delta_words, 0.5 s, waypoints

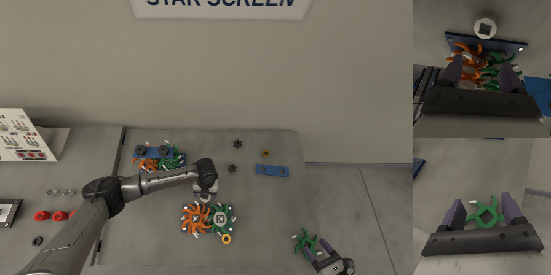R 443 840 -114, -33 45 83, 93 0 37, 67. L -6 793 88, -3 94 -35, 100 0 -7, 67. Base. Head 0 66. Camera 919, 0 91 41, 100 0 0

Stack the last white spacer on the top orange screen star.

R right 0 L left 1 down 68 near 1 cw 2 B500500500 E500500
